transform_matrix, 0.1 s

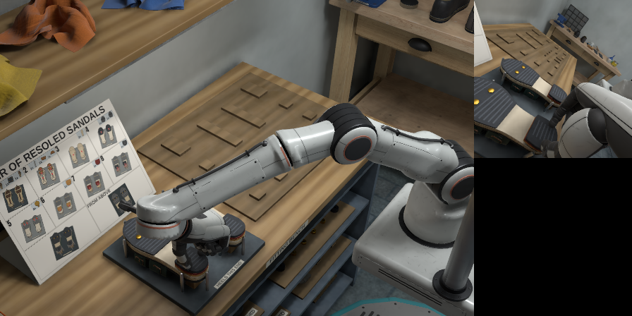R 451 464 937, 2 1 -100, 0 -100 -1, 14, tips 21 41 176, 22 91 177, 8 62 106, -14 57 94, -30 55 84. Base. Camera -233 1222 2130, 45 -60 -66, -79 -61 2
matrix: 1.000 -0.002 0.018 0.451 -0.002 -1.000 0.008 0.464 0.018 -0.008 -1.000 0.937; gripper: 0.014; thumb: 0.021 0.041 0.176; index: 0.022 0.091 0.177; middle: 0.008 0.062 0.106; ring: -0.014 0.057 0.094; little: -0.030 0.055 0.084
base: 0.000 0.000 0.000

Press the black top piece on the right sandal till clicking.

matrix: 1.000 0.001 0.001 0.451 0.001 -1.000 0.007 0.464 0.001 -0.007 -1.000 0.941; gripper: 0.029; thumb: 0.021 0.027 0.177; index: 0.021 0.106 0.179; middle: 0.008 0.061 0.105; ring: -0.014 0.057 0.093
